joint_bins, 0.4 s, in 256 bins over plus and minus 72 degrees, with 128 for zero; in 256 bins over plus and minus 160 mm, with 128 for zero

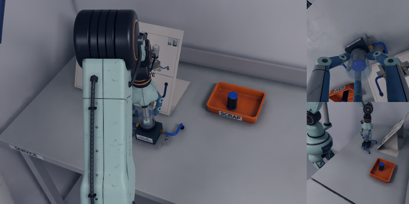R joints -21 23 107 -4 43 -6, 428 170 101, 0 0 -100, 87 50 0, 44, tips 0 -29 146, 28 16 146, -25 15 146. Torso joints 280. Base. Camera -215 -246 917, 61 37 -70, 43 -90 -10

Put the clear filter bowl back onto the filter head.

128 128 128 128 128 136 54 128 128 128 128 128 128 128 128 128 128 128 128 128
